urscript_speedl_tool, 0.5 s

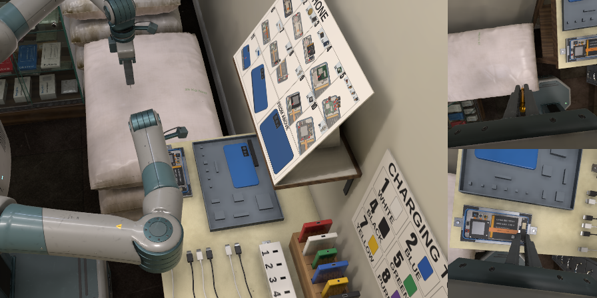R -107 1189 781, 17 98 -8, 18 -11 -98, 11. L -243 1077 1112, 0 100 0, 22 0 -98, 10. Base. Camera 1219, 4 79 62, 100 -5 0

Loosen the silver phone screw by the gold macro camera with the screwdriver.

speedl(in_tool([0.000, 0.002, 0.000, 0.00, 0.00, 0.00]), a=5) # right
rq_move(243) # right
speedl(in_tool([0.000, 0.000, 0.000, 0.00, 0.00, 0.00]), a=5) # left
rq_move(255) # left
set_base([0.000, 0.000, 0.000])
